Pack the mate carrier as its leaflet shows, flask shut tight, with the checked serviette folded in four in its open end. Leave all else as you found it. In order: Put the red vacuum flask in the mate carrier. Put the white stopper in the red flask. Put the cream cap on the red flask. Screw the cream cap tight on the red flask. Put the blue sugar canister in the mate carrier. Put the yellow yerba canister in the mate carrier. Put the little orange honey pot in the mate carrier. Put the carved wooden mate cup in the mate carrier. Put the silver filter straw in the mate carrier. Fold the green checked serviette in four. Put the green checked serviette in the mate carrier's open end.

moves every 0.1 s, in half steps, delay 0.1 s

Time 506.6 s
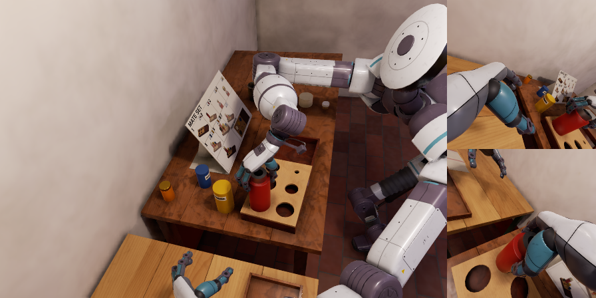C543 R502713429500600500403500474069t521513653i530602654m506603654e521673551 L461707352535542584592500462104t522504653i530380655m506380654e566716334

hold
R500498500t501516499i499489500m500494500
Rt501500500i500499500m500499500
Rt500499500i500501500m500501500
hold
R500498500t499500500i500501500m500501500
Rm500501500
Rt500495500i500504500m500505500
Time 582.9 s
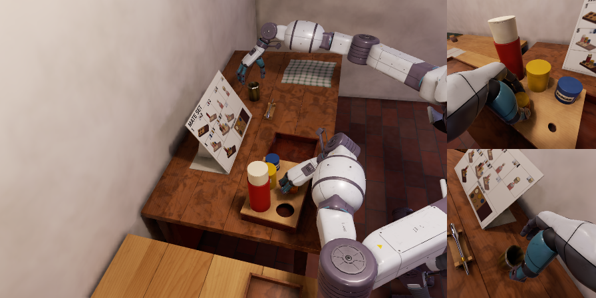C543 R508724618500600500405500470092t521502653i530614655m506614655e634683586 L533736444481592535587499550038t522472653i531414654m506412654e544675328

hold
L500500500t502477494i499515496m501508497
Lt500492499i499505499m500503499
Lt500501500i500499500m500499500
hold
Li500499500m500499500
Lt500501500m500499500
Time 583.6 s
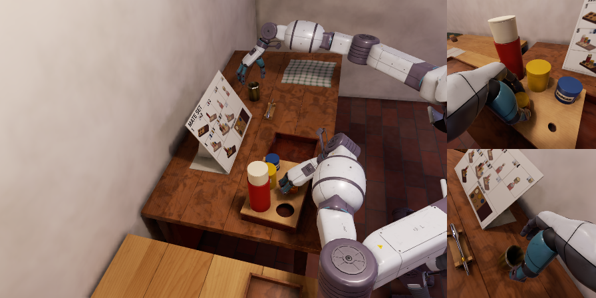C543 R508724618500600500405500470092t521502653i530614655m506614655e634683586 L533736444481592535587499550042t522475653i531412655m506411654e544676328

Lt500502500i500498500m500497500
Lt500506500i500493500m500493500
Lt499508500i499488500m500491500
Lt499508500m500492500
Lm500496500
Lt500502500i500499500
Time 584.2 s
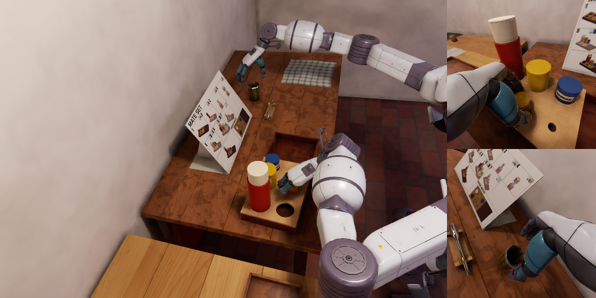C543 R508724618500600500405500470092t521502653i530614655m506614655e634683586 L533736444481592535587499550062t521483653i530400655m505400655e544675328

hold
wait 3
R502514504 L500480500
R505532507 L500458498
R505550507 L500432496e507460495
R502560504 L499416494
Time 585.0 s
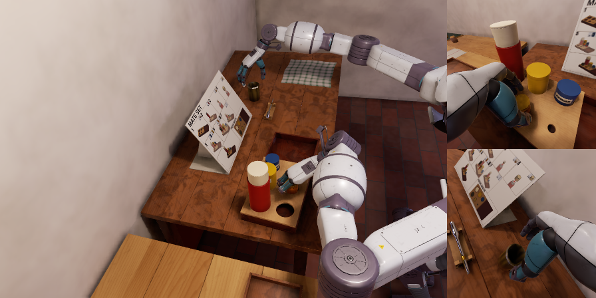C543 R509727619500600500405500470092t521502653i530614655m506614655e634684586 L533731444481591535587499550064t521484653i530400655m505400655e544674327

R502554502 L498404484
R502544502t500503500i500499500m500499500 L494406468498500498500e522456467
R500522500t500506500i500495500m500495500 L488414449494500497500e534454448
Rt500509500i500492500m500492500 L484424431491500495500
Rt500511500i500490500m500490500 L482440418489500493500
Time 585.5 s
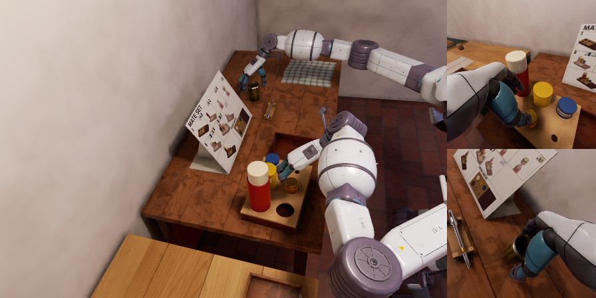C543 R509739619500600500405500470085t521506653i530611655m506611655e635690586 L532706435482593533587500550064t522484653i530400655m505400655e552660316

Rt500511500i500490500m500489500 L479450412487502493500
Rt500511500i500489500m500489500 L473462407487502493500e556496427
Rt500510500i500489500m500489500 L463468406487502493500e558498429
Rt500509500i500489500m499489500 L451470411489500495500
Rt500497500i500502500m499499500 L442474422489500495500
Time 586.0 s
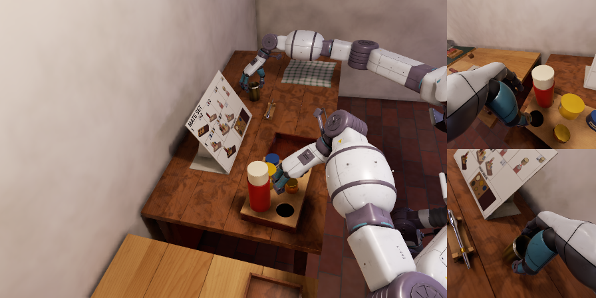C543 R509739619500600500405500470055t521520653i530596655m506595655e635690586 L525695411488597523587500548064t522484653i530400655m505400655e566660297

Rt501509499i499494499m500498499 L428470434487502493500
Rt502522496i499487497m501495497 L419470443487502493500e511496491
Rt502531493i499480496m501491497 L411470450487500493500e502490500
Rm500491497 L408472455485500496500e493488509
Rt502530493i500479496m500488497 L407472461485502496500e484486520
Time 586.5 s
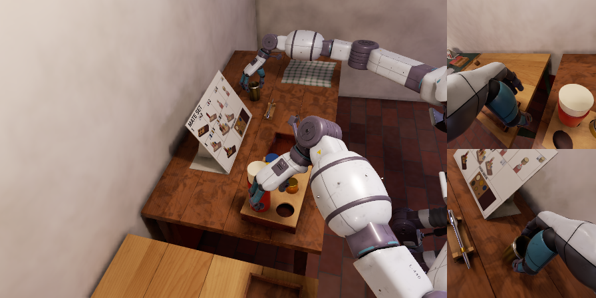C543 R509739619500600500405500470052t522522653i530595654m506594654e635690586 L504687394495599512588499548064t522484653i530400655m505400655e569660295

L405472467487502495500
L408474475490500497500
L415478480490500497500
L434482486492500499500
L455488491494500501500
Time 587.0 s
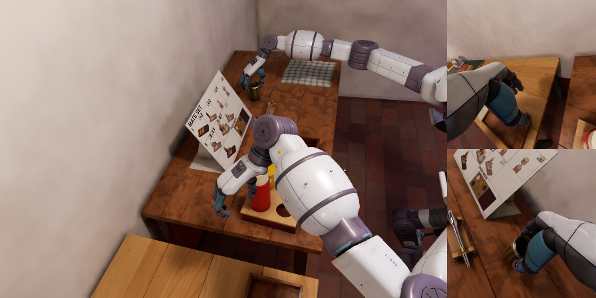C543 R509739619500600500405500470051t521522653i531594655m505593654e635690586 L483681386500600503589498546064t522484653i530400655m505400655e564657301

L477492497
hold
hold
hold
R502480496
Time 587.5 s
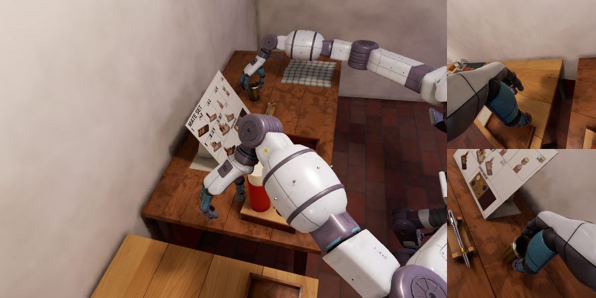C543 R509739619500600500405500470051t521522653i531594655m505593654e635690586 L477679384500600500589500546064t522484653i530400655m505400655e562656303

R507460487
R520448463500496500500e538476518 L500500500
R535452437500492500500e557478525 Le502492500
R545458418500490500500
R548466410498488500500
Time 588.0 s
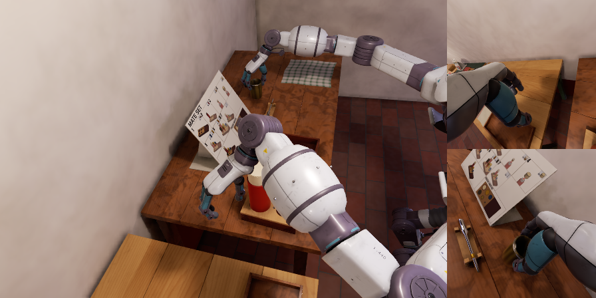C543 R513730612500600500406500467051t521522653i531594655m505593654e642686589 L477679384500600500589500546064t522484653i530400655m505400655e562656303

R549474406498486500500
R549474404498486498500
R551472401498488498500e552488514
R553472401498488498500e550484512
R553474401498486498500
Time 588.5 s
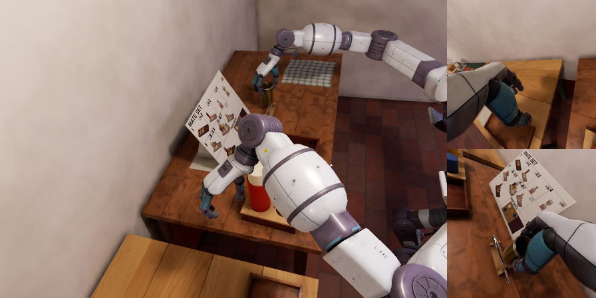C543 R527722585500600501410500456051t521522653i531594655m505593654e662683595 L477679385500600500589500546064t522484653i530400655m505400655e562656303

R549474400496486500500
R547476400496486498500
R545476402498488498500
R540476399498486498500
R534476395498486498500e500488500
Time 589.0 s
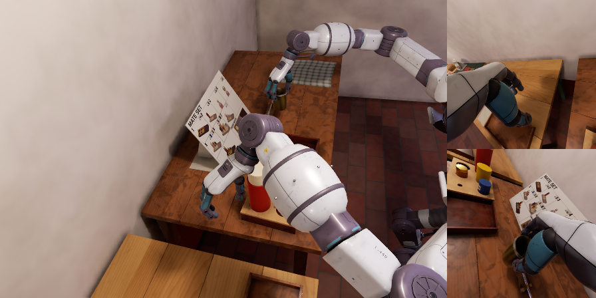C543 R539716561500600501415500447051t521522653i531594655m505593654e668682596 L477679385500600500589500546064t522484653i530400655m505400655e562656303

R528480394498486498500e492490499
R523482392498486500500e486492498
R521486391498486500500e477496497
R519484391498486498500e467492494
R515488389498486498500e457494491
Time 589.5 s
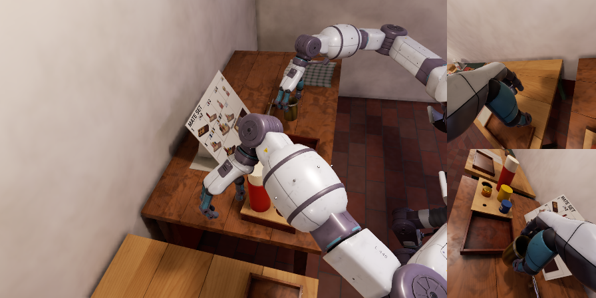C543 R546711533499600501423500436051t521522653i531594655m505593654e666680596 L477679385500600500589500546064t522484653i530400655m505400655e562655303

R509488390498486500500i498479496m502490498e448494488
R503494391498486500500e440496485
R497494392498486500500e433494482
R491496392500486500500
R489498391500486500500
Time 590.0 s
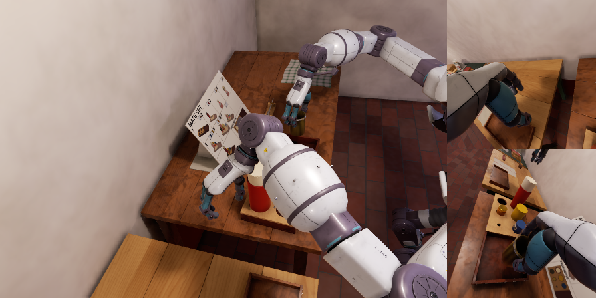C543 R548709504500600500431500427051t521522653i531594655m506593655e651678593 L477679385500600500589500546064t522484653i530400655m505400655e562655303

R481498389498486500500e411498464
R477500392498488500500e408492457
R469502395500488500500e406494451
R466502399500486500500e407496447
R464504398498486500500e413498446
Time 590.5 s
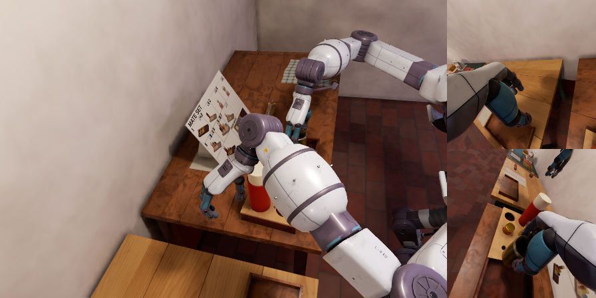C543 R543709475500600501441501419051t521522653i531594655m506593655e627677582 L477679385500600500589500546064t522484653i530400655m505400655e562655303

R464504398498488502500e414498440
R465504395498488502500e416498433
R467504395500488500500e419498431
R465502395500488502500e423498427
R463504396498488502500e426500422
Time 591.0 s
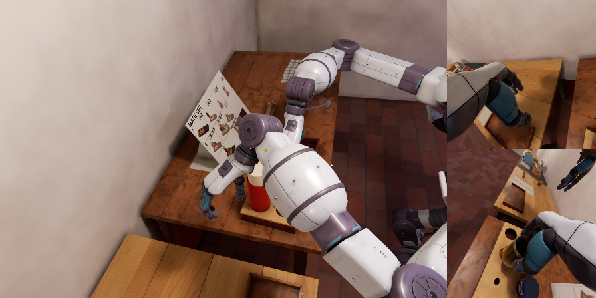C543 R534710447501600500451501413051t521522653i531594655m506593655e604676565 L477679385500600500589500546064t522484653i530400655m505400655e562655303

R466508399498486502500e432502421
R469516407498488500500e441506424
R477530428500492500500
R484544454500496502500
R493548477498498502500
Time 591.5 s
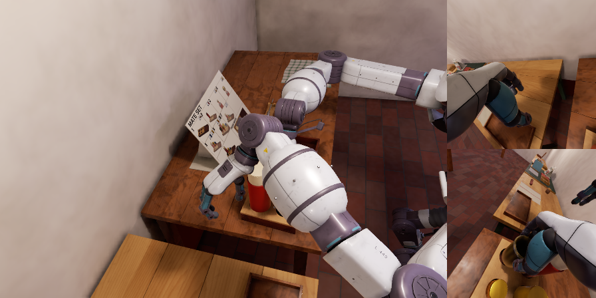C543 R525714422501600501461501408051t521522653i531594655m506593655e587677545 L477679384500600500589500546064t522484653i530400655m505400655e562655303

R497540494
R500524502
hold
hold
hold
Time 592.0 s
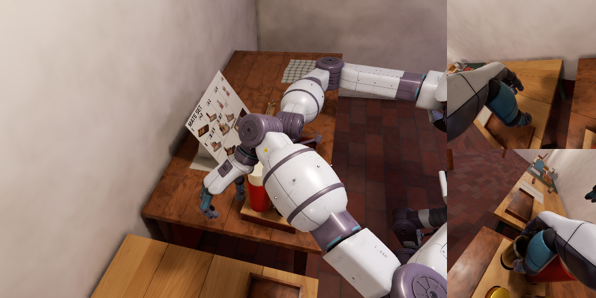C543 R524722419500600500461500408051t521522653i531594655m506593655e585683543 L477679385500600500589500546064t522484653i530400655m505400655e562655303

R498510502
R496520502
R496526502
R498526502e500508500
R500532500e502510504
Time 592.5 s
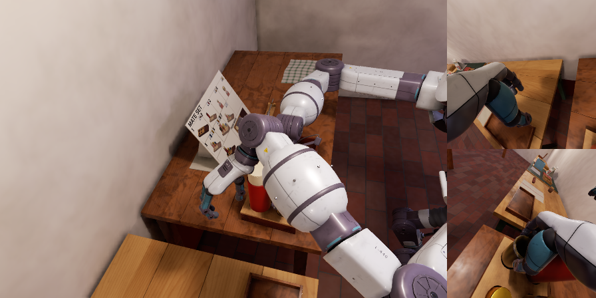C543 R524726420500600500461500408051t521522653i531594655m506593655e586685543 L477679385500600500589500546064t522484653i530400655m505400655e562655303

R502538500
R500540500
R500536500
R498520500
hold
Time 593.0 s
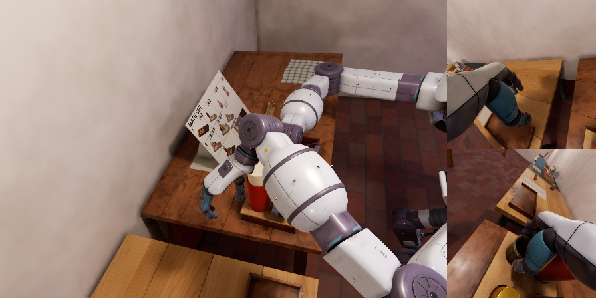C543 R524736420500600500461500408051t521522653i531594655m506593655e586690544 L477679384500600500589500546064t522484653i530400655m505400655e562655303

R500502500
hold
Rt502523496i498484497m501492498
Rt501508499i499495499m500497499
Rt500499500i500501500m500501500
hold
Ri500501500m500501500
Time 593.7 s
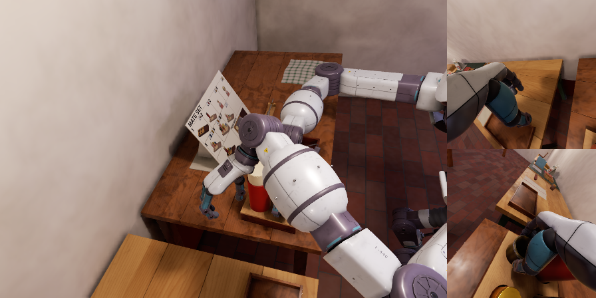C543 R524736420500600500461500408056t521519653i531596655m506595655e586690544 L477679384500600500589500546064t522484653i530400655m505400655e562655303

Rt500500499m500501500
Rt500498500i500503500m500503500
Rt500494500i500506500m500507500
Rt500490500i500510500m500509500
Rt500490500i499510500m500510500
Rt500492500i499507500m500508500
hold
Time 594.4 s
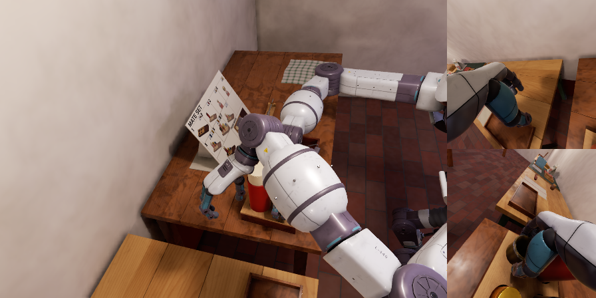C543 R524736420500600500461500408074t521510653i530606655m506605655e586690544 L477679384500600500589500546064t522484653i530400655m505400655e562655303

Rt500499500
hold
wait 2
R500480500
R500458502
R505430511e503458510
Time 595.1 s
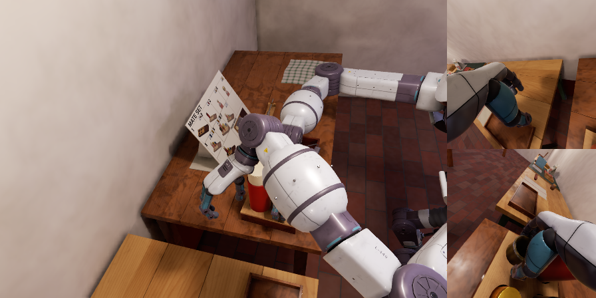C543 R524735420500600500461500408082t521507653i530609655m506609655e586690544 L477679384500600500589500546064t522484653i530400655m505400655e562655303

R515418526500502500500t500503501i500499500m500498500e513450523
R528428553498512500500t500507500i500496500m500495500e536460552
R541454578496522498500t500506500e557476574
R549482593496526496500i500496500m500495500e573490586
R552500597496526496500t500502500i500496500m500496500e581502587
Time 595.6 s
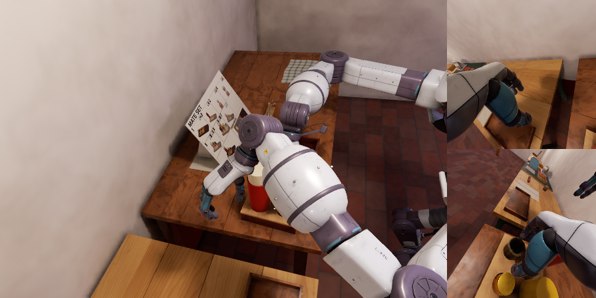C543 R529718430500600499454499411073t521512653i530606655m506605655e593680554 L477679384500600501589500546064t522484653i530400655m505400655e562655303

R550510597496524496500t501500500i501500500m500499500e586504582
R550512597498524496500t501507500i500496500m500498500
R550512595498524496500t500501500i500499500m500499500
R552512595496524496500t500503500i500498500m500498500
R548512597496524496500t499498500m500500499e604504562
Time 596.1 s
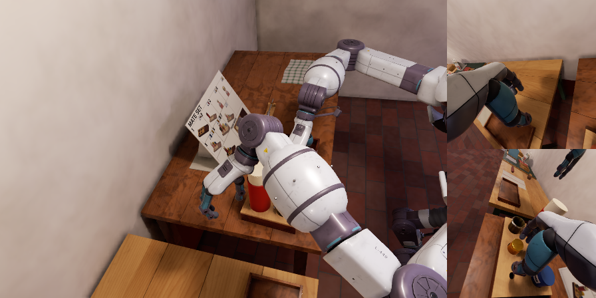C543 R543720456501600494434497425064t522517653i530602655m506601655e617681576 L477679384500600501589500546064t522484653i530400655m505400655e562655303

R544514601498524496500m500500499e610500559
R536514602498524496500t500498500m500501500e609504552
R526514604498524496500e606506544
R516510605498524498500e601504534
R512510605498522498500e600504530
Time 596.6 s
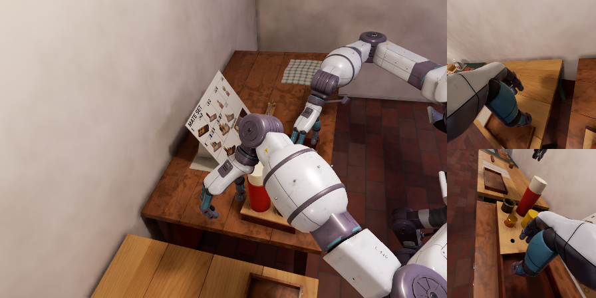C543 R553723482501600490419495441066t521515653i530602655m506602654e646683591 L477679384500600501589500546064t522484653i530400655m505400655e562655303

R507514606496522496500e589502522
R499516609496522496500e578502515
R491514610498526496500e572502514
R489512610498530498500e561500507
R485514609496532498500e555500506
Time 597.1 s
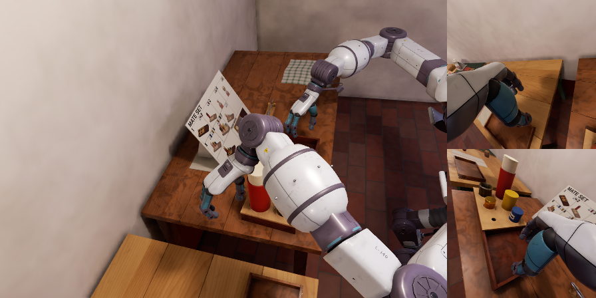C543 R554726511501599486408495460066t521515653i530602655m506602654e669684597 L477679385500600500589500546064t522484653i530400655m505400655e562655303

R480514605496530498500
R472512606496530498500
R467510609496530498500
R464510607498530498500
R464514601498528498500e502498500
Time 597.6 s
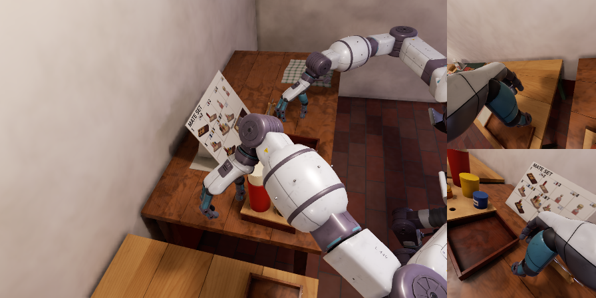C543 R547730542498598481401496490066t521515653i530602655m506602654e681685598 L477679384500600500589500546064t522484653i530400655m505400655e562655303

R463514599498526498500e498494500
R461510599498526498500e490500499
R457510598498526498500e480506498
R455508594498526498500e478502499
R454510590498524498500
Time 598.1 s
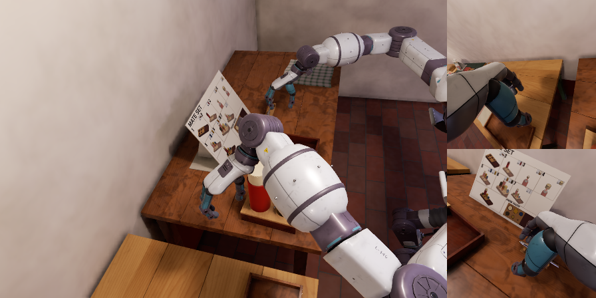C543 R538732566496598478401499512066t521515653i530602655m506602654e678685597 L477679384500600500589500546064t522484653i530400655m505400655e562655303

R458510584498522500500
R468510566500518500500
R477506545500512500500
R486502522
R495500507
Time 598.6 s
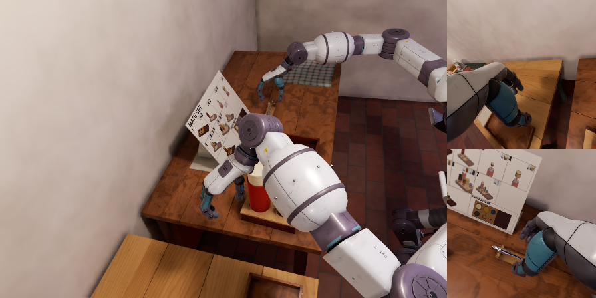C543 R528735586493597476404501530066t521515653i530602655m506602654e672686597 L477679385500600500589500546064t522484653i530400655m505400655e562655303

hold
hold
hold
R502514502t500502500i500498500m500498500
R504526504t500505500i500495500m500495500
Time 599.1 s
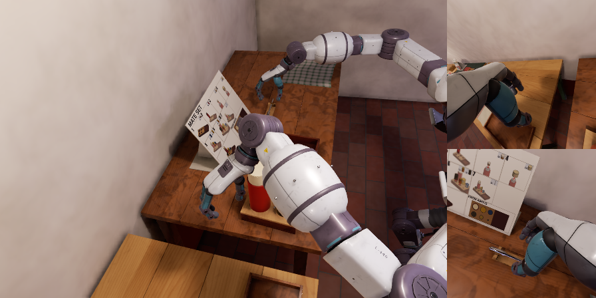C543 R527735587493597477405500530066t521515653i530602655m506602654e671686597 L477679384500600500589500546064t522484653i530400655m505400655e562655303

R504536504500498500500t500509500i500492500m500492500
R502538502t500511500i500490500m500490500
R502540500t500510500i500489500m500489500
R500534500t500509500i500494500m500490500
R500532500t500502500i500494500m500495500e500500500
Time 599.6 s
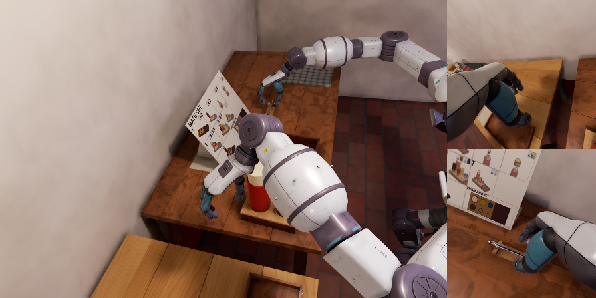C543 R528743587493597477404500529043t522526653i530590655m506590654e672689597 L477679385500600500589500546064t522484653i530400655m505400655e562655303

R500528500t500502500i500496500m500497500e500498500
R500514500t500499500i500498500m500499500e502502500
R500506500t500504499i500497499m500498499
Rt500501500i500499500m500499500
Rt500504500i500498500m500498500
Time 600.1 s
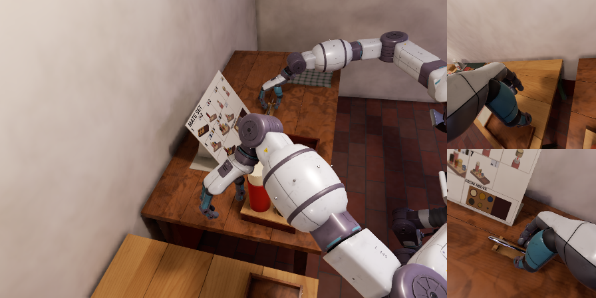C543 R528749587493597477404500529031t522531653i530583654m506583654e672690597 L477679384500600500589500546064t522484653i530400655m505400655e562655303

Ri500496500m500496500
Rt500504500i500495500m500495500
Rt500504500i500495500m500496500
Rt499504500i500495500m500496500
Rt499504500i500495500m500496500
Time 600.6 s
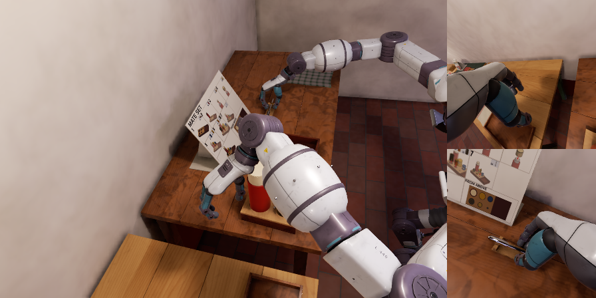C543 R528749587493597477404500529021t522536653i530577655m506578654e672690597 L477679384500600500589500546064t522484653i530400655m505400655e562655303

Rt500504500i500495500m500496500
Rt500504500i500495500m500496500
Rt500504500i500495500m500495500
Rt500504500i500494500m500495500
Rt500504500i500494500m500495500
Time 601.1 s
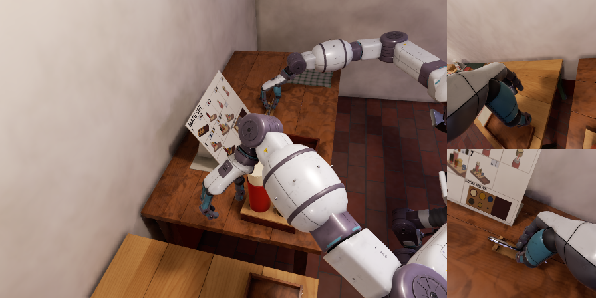C543 R528749587493597477404500529008t521542653i530569655m506571654e672690597 L477679384500600500589500546064t522484653i530400655m505400655e562655303

Rt500499500i500499499m500495500
Rt500501500i500497499m500500499
Rt500507498i500495498m500500499
Rt501512497i499492498m500500499
Rt501514496i499491497m500497499
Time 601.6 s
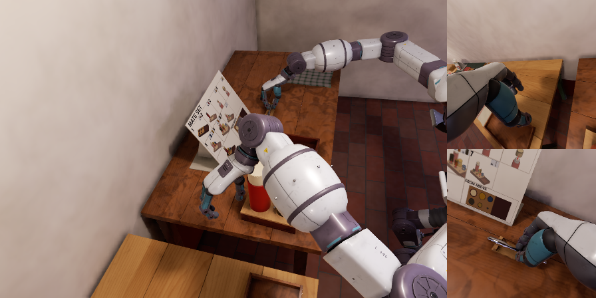C543 R528749587493597477404500529004t521543653i530567655m506568654e672690597 L477679384500600500589500546064t522484653i530400655m505400655e562655303

Rt501512496
Rm500496499
hold
R500498500
R502482496
R501464490502498500500
R503456475507492507500
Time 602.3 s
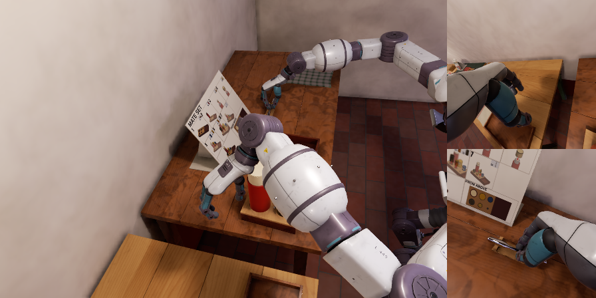C543 R528748587493597477404500529002t521544653i530567655m505567654e672689597 L477679385500600500589500546064t522484653i530400655m505400655e562655303

R507460461512484513500
R512464446516478516500
R511466438518476520500
R510468432518476520500
R510470432518474520500
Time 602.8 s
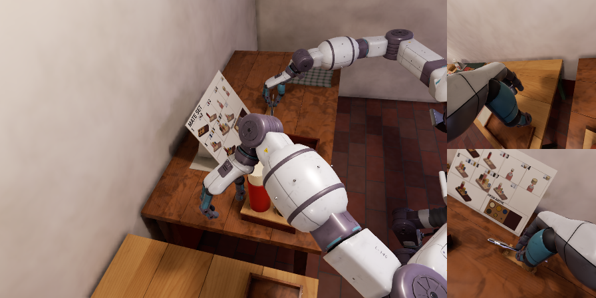C543 R530737576484598487402486514002t521544653i530566655m505567654e678688597 L477679384500600500589500546064t522484653i530400655m505400655e562655303

R510470432518474520500e522492501
R510472434518476520500e520488502
R510470432518474520500e514494500
R510472432518474518500
R510474434518476518500
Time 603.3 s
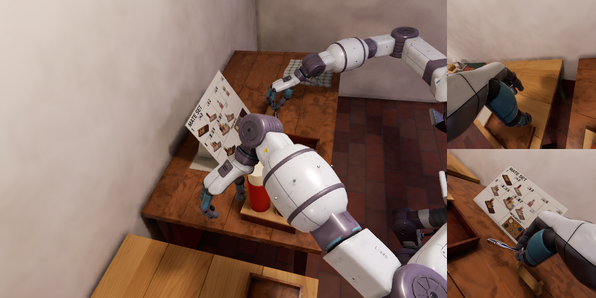C543 R532729559468595500406468487002t521544653i530566655m505567654e683686598 L477679384500600500589500546064t522484653i530400655m505400655e562655303

R510476434518476520500
R510476434518474520500
R513476436518474520500
R513478436518474520500
R512480434518474520500
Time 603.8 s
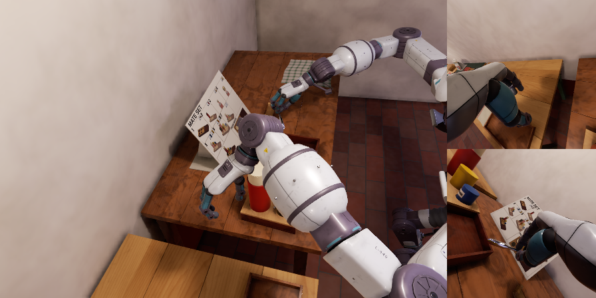C543 R534722542450587507419457460002t521544653i530566655m505567654e685687598 L477679384500600500589500546064t522484653i530400655m505400655e562655303

R510486434518474518500
R511490436518476518500e494496501
R511490436518476520500
R513488436518474520500
R511492438518474520500
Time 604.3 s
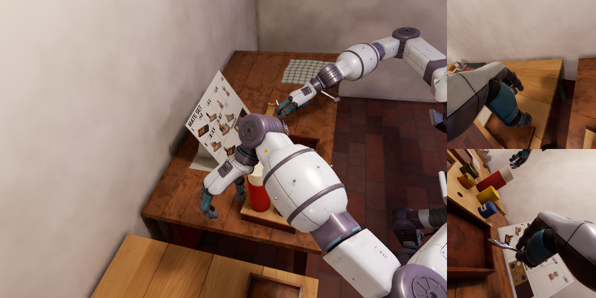C543 R536717524434575509439453436002t521544653i530566655m505567654e684687598 L477679384500600500589500546064t522484653i530400655m505400655e562655303

R509494439518474520500
R509496437518474520500
R511498436518476518500
R511498436518476518500m501496498
R511498436518474520500
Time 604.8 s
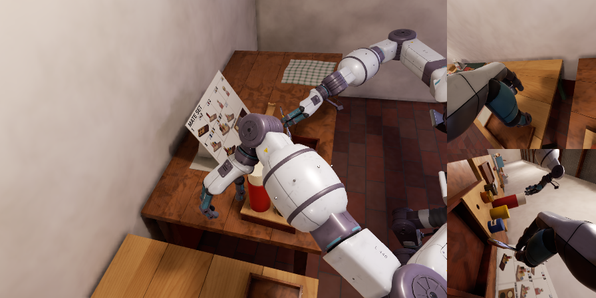C543 R538715507420560504464458417002t521544653i530566655m505567654e680689597 L477679384500600500589500546064t522484653i530400655m505400655e562655303

R509500439518474520500
R509502439518474520500
R509502439520474520500
R509502439520476520500
R509504439518476518500
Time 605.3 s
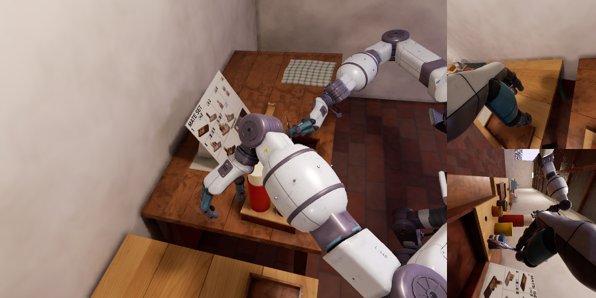C543 R541714490411544493492470405002t521544653i530566655m506567654e673688597 L477679385500600500589500546064t522484653i530400655m505400655e562655303

R509506437518474518500
R509502439520474518500
R509502441520476518500
R508504447518476518500
R505508455516478516500
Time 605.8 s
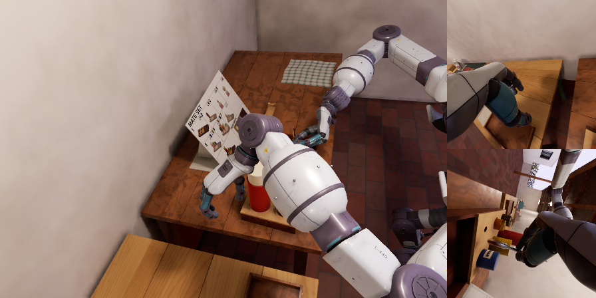C543 R543714474407530480518489402002t521544653i530566655m506567654e661681595 L477679384500600500589500546064t522484653i530400655m505400655e562655303

R502512468511486511500
R501518478507492505500
R503514488
hold
hold
